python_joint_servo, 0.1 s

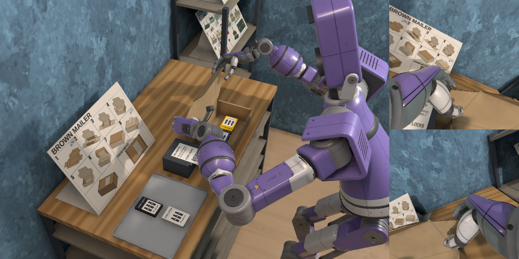R joints 47 43 1 98 72 -61 46, 585 -264 1006, 22 82 -52, 95 -30 -8, 50, tips 15 11 125, 21 77 126, 4 74 126, -12 77 122. L joints 85 50 -68 111 37 -40 113, 587 53 1004, 21 -82 -53, -95 -30 8, 45, tips 15 -15 124, 21 -75 125, 4 -76 126, -12 -76 121. Torso joints 429. Base. Camera 66 1130 2067, 30 -66 -68, -91 -41 0
right.servo_j([0.824, 0.742, 0.017, 1.710, 1.261, -1.071, 0.805])
right.gripper.move(0.050)
right.move_thumb(0.015, 0.011, 0.125)
right.move_index(0.021, 0.077, 0.126)
right.move_middle(0.004, 0.074, 0.126)
right.move_ring(-0.012, 0.077, 0.122)
left.servo_j([1.490, 0.874, -1.187, 1.940, 0.652, -0.697, 1.966])
left.gripper.move(0.045)
left.move_thumb(0.015, -0.015, 0.124)
left.move_index(0.021, -0.075, 0.125)
left.move_middle(0.004, -0.076, 0.126)
left.move_ring(-0.012, -0.076, 0.121)
torso.move(0.429)
base.move(0.000, 0.000, 0.000)

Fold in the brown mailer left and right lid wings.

right.gripper.move(0.041)
right.move_thumb(0.015, 0.015, 0.125)
right.move_index(0.021, 0.071, 0.126)
right.move_middle(0.004, 0.068, 0.126)
right.move_ring(-0.012, 0.071, 0.122)
left.gripper.move(0.036)
left.move_thumb(0.015, -0.019, 0.124)
left.move_index(0.021, -0.070, 0.125)
left.move_middle(0.004, -0.070, 0.126)
left.move_ring(-0.012, -0.071, 0.122)
